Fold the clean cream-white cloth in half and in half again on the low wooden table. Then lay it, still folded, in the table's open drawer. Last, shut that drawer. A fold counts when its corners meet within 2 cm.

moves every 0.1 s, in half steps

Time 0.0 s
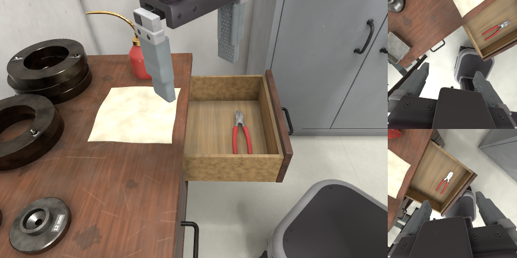C547 R525563407500600500574500567094e578471380 L497549321499600500574500567094e545447298

R502498500 L502498500
R516496504 L491508505
R537492512 L472522515
R558488521 L455536525
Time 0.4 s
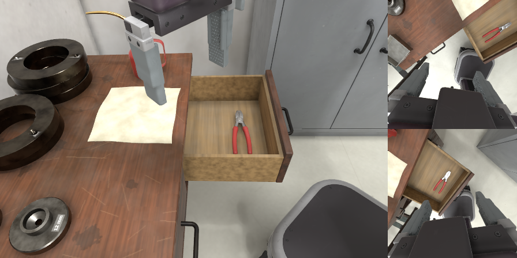C547 R530562408500600500574500567094e580469380 L493553323500600500574500567094e541448300

R572486526 L442546532500502500500
R576484524 L434552535
R572486524 L432556535
R564486521 L430558536
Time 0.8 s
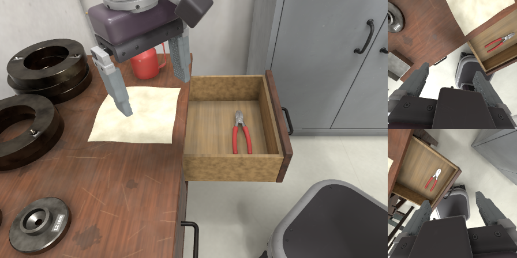C547 R545559414499600500574501567094e590461382 L478564331501600500575499566094e525458308

R553490516 L427556538
R533492510 L427556538502502502500
R515496506 L428556536
L428556536500502504500
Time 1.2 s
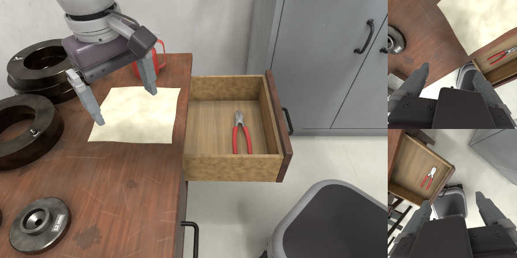C547 R551558416500600500574500567094e594459382 L463577339501600500575499566094e510472315

L427556538
L427556538502502504500
L427556538504502504500
L432554537506500505500
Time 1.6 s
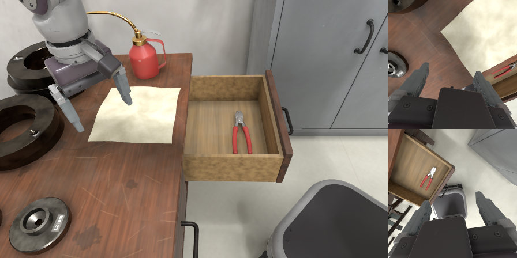C547 R551558416500600500574500567094e594459382 L447589348501600500576499565094e499490321

L438548533505500507500
L449540529505500507500
L459530522
L474518513
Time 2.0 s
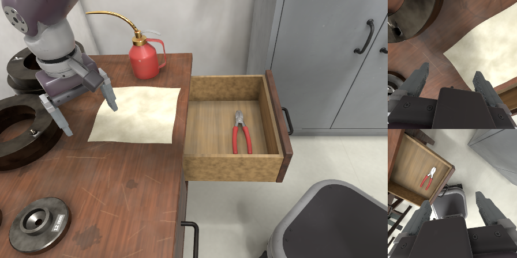C547 R551558416500600500574500567094e594459382 L437597353499600503576499565094e494508323

L489508507502500504500
L498498502
hold
hold
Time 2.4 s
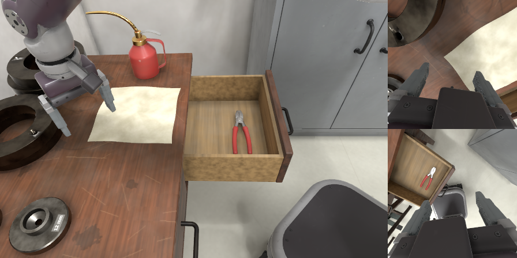C547 R551558416500600500574500567094e594459382 L436598354497600503576500565094e493510323

hold
hold
R504496500 L504496500
hold
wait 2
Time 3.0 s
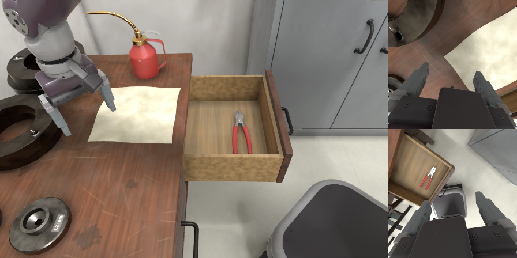C547 R551558416500600500574500567094e595459382 L436597354497600503576500565094e493509323

L499518506502500500469
L496538514502500502460
L494550517502500502460
L494548515504500502460
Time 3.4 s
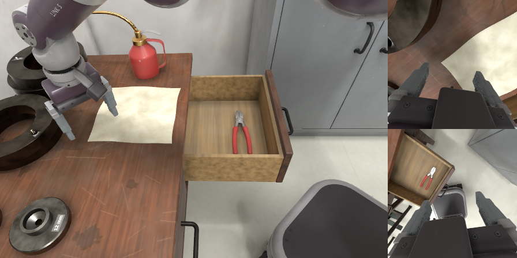C547 R551558416500600500574500567094e595459382 L435604356497600504576500565094e493518325

L499542508
R502498498 L500530502502500502466
L502516500
hold
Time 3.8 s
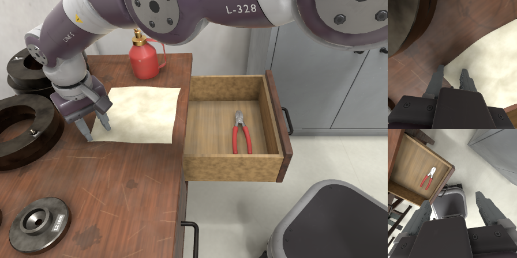C547 R551558416500600500574500567094e595459382 L435612357496600505576499565036e493526325

hold
hold
L502498500
L502502500
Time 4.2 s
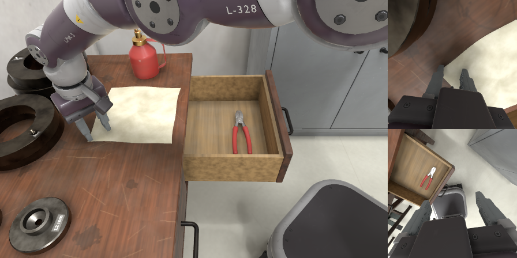C547 R551558416500600500574500567094e595459382 L435612358496600506576500565036e493526325

L502504500
L502504498
L502504498
hold
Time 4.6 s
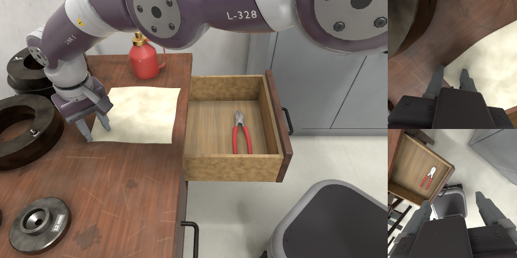C547 R551558416500600500574500567094e595459382 L435612358496600505576500565036e493527325

hold
hold
L504504498500500500490
L504504498500500500490
L504504498500500500490
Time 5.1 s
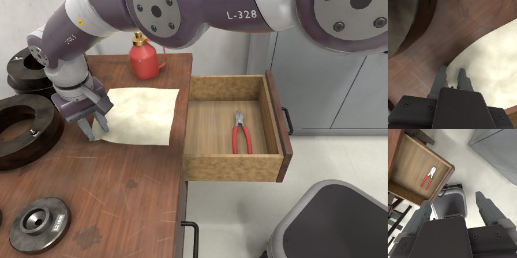C547 R551558416500600500574500567094e595459382 L435613358495600505576500565026e493527325

L504504498500500500490
L504504498500500500490
L504504498500500498492
L504504498500500498495
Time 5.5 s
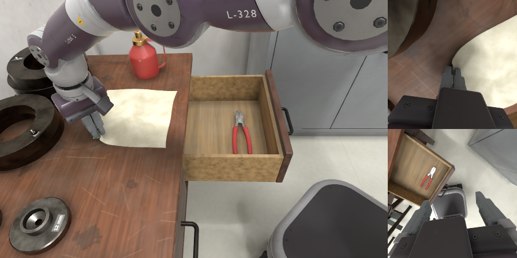C547 R551558416500600500574500567094e595459382 L435613358495600505576500565006e493527325

hold
hold
L504506498
hold
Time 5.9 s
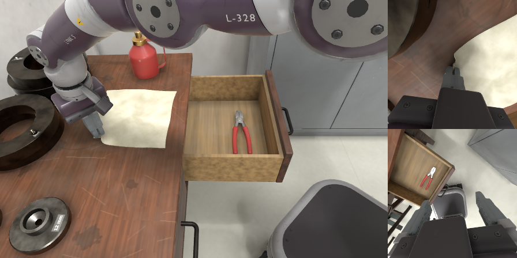C547 R551558416500600500574500567094e595459382 L435613358496600505576500565003e493527325

L504504498
hold
hold
hold
hold
L504506498
hold
L504504498
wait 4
L504506498
hold
L504504498
hold
hold
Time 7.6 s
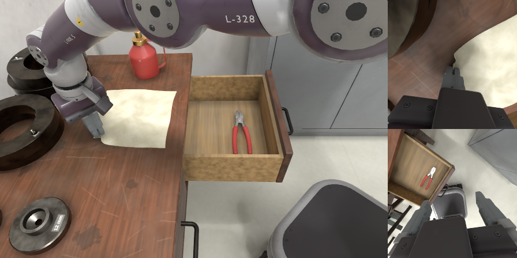C547 R551558416500600500574500567094e595459382 L435613358496600505576500565003e493527325

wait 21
L504506498
hold
hold
L515480508
L530454519
L543444531498500500500
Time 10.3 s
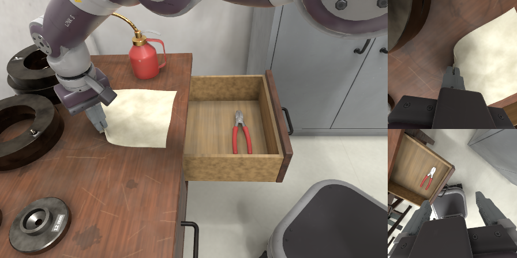C547 R551558416500600500574500567094e595459382 L438607360496600505576500565003e493519327

L554454536496500498500
L560464541494500495500
L564472541495502493500
L568480542496508496500
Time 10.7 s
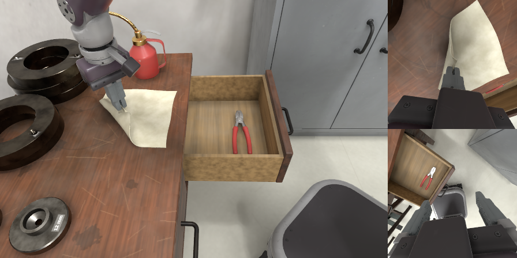C547 R551558416500600500574500567094e595459382 L451601369499600501577500564003e498507333

L570488542496514496500
L568496540498522498500
L568504536500530498500
L561508527500534498500
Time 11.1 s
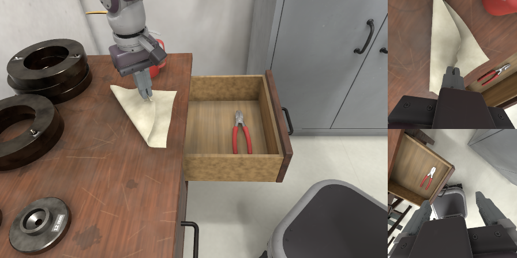C547 R551558416500600500574500567094e595459382 L466601377500600500587500549003e505501339

L553508516500536500500
L540506500500536500500
L532506487500536498500
L522504480500536498500
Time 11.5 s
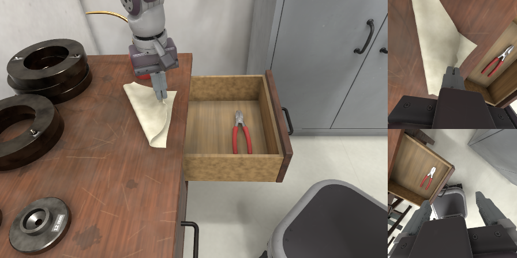C547 R551558416500600500574500567094e595459382 L474603376500600500597500524003e509497341

L515502477500536500500
L511502475500536500500
L507500475500536500500
L505500474500536500500
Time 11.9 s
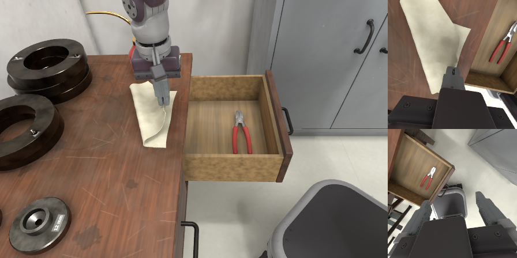C547 R551558416500600500574500567094e595459382 L475603371500600501600500497003e509494339

L503500474500536500500
L501500474500536500500
L499500474500534500500
L497502473500534500500
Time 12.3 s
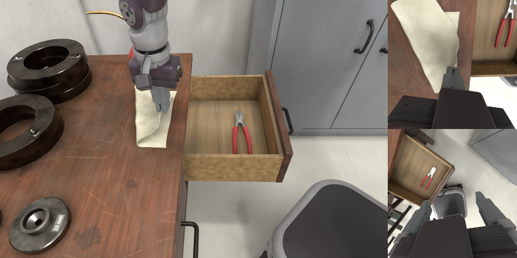C547 R551558416500600500574500567094e595459382 L475604366500600501596500471003e508492336

L495502473498536500500
L493502473498536500500
L493502475500536500500
L492504477500536500500
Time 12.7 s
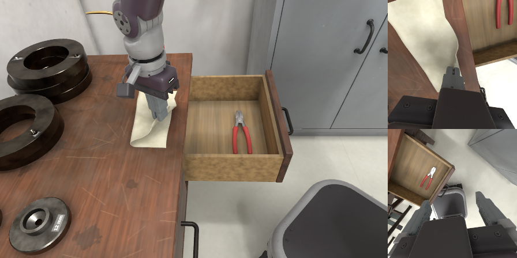C547 R551558416500600500574500567094e595459382 L473605360500600500584500446003e506492334

L492506477500534500500
L492508479500532500500
L494506483500526500500
L497502490500516500500
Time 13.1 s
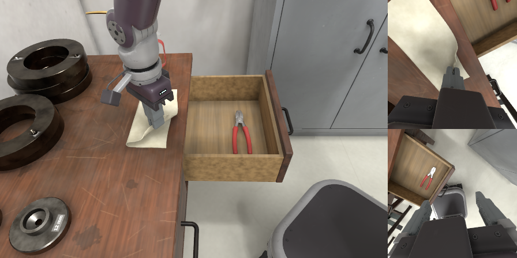C547 R551558416500600500574500567094e595459382 L471607356500600500571500429003e504493332

hold
hold
hold
L497504490500504502500
L494510481500508502500
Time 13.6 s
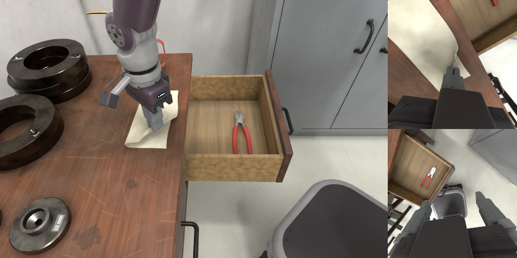C547 R551558416500600500574500567094e595459382 L471607355500600500568500427003e504493331

L494512479502508500500
L494508481502508500527
L495504489
L498500498500502500540
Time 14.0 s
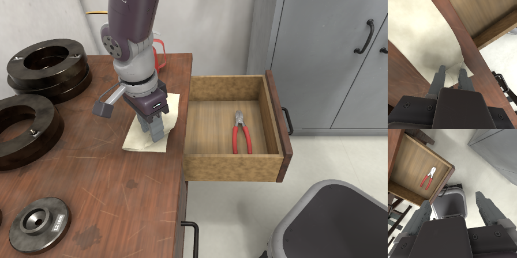C547 R551558416500600500574500567094e595459382 L469609352500600501565501424042e502495329

L498500502498500500524
L498500504
L500504502
L504508498
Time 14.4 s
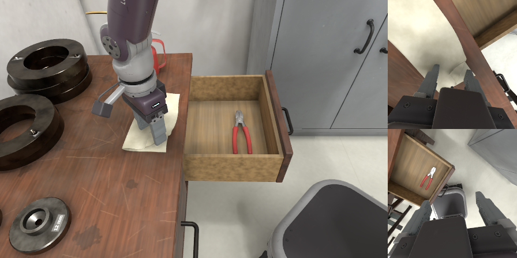C547 R551558416500600500574500567094e595459382 L469610352500600500565500424054e502496330

L509506491
L514500485
L516496484
L516494484
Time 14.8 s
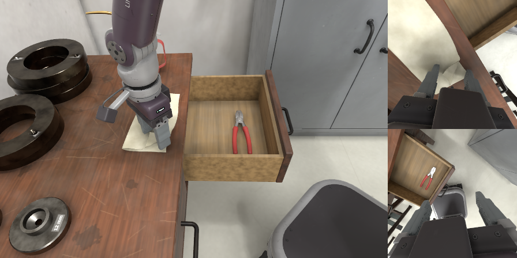C547 R551558416500600500574500567094e595459382 L471611349500600500565500424054e502495329

L518490482
L518484482
L518484480
L521488478500500500500
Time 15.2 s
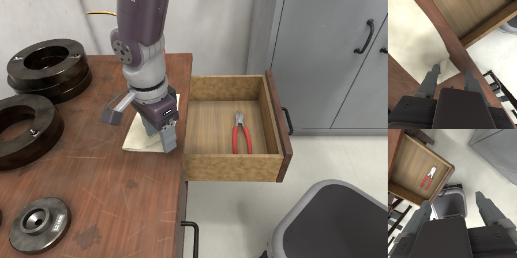C547 R551558416500600500574500567094e595459382 L475608345500600500565500424054e503491327

L521496478
L520506480
L516514484
L511516487
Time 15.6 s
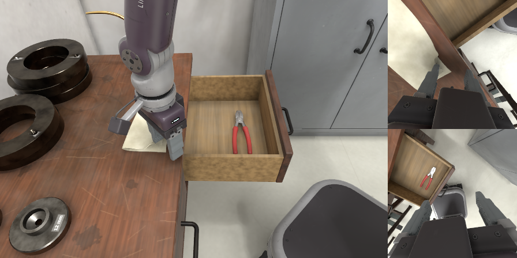C547 R551558416500600500574500567094e595459382 L478610341500600500565500424054e503490325

L507512493
L504502496
L502488500
L500476500
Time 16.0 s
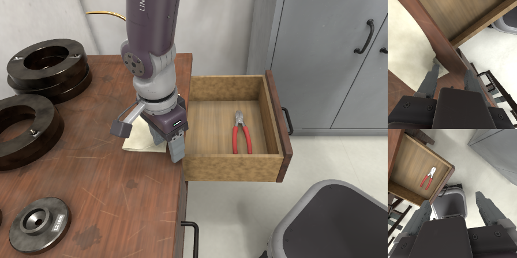C547 R551558416500600500574500567094e595459382 L479610341500600500565500424054e503490325

L497468506
L491462511
L484468518
L479478522
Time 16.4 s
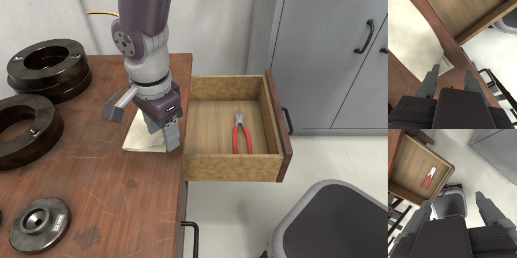C547 R551558416500600500574500567094e595459382 L476604344500600500565500424054e505486325

L488488517
hold
hold
hold
L495500506500504500460
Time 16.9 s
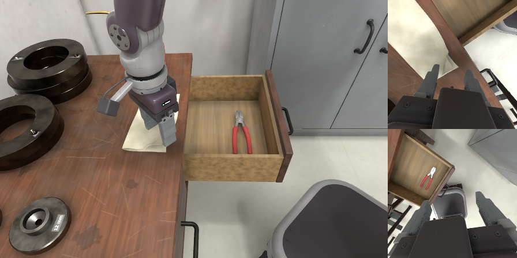C547 R551558416500600500574500567094e595459382 L475603345500600500565500424054e505486326

L489502511500506500460
L486502515500508500460
L489502513500508500483
L493506507
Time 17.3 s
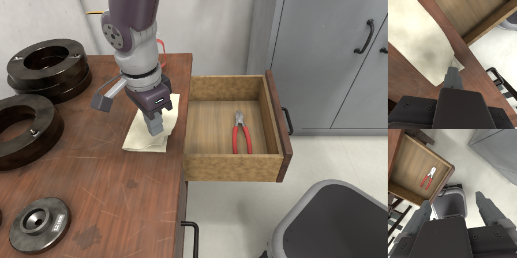C547 R551558416500600500574500567094e595459382 L472604348500600500560500420000e504488327

L498510502
L500516500
L502522498
L502524498
